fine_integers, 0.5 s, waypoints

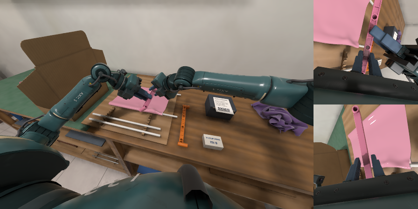R 528 148 128, 42 64 -64, 0 -71 -71, 29. L 469 163 129, 33 -67 -66, -1 -70 71, 15. Base. Head 15 42. Camera 110 22 430, 72 19 -67, 26 -97 0
52801,14753,12751,-23113,2147,-5093,2860,46920,16256,12863,23221,1556,4039,1539,0,0,0,2620,7320

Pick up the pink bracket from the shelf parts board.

53225,15488,12151,-23115,2153,-5120,0,46918,16255,12798,23214,1550,4042,40,-67,19,0,2654,7156
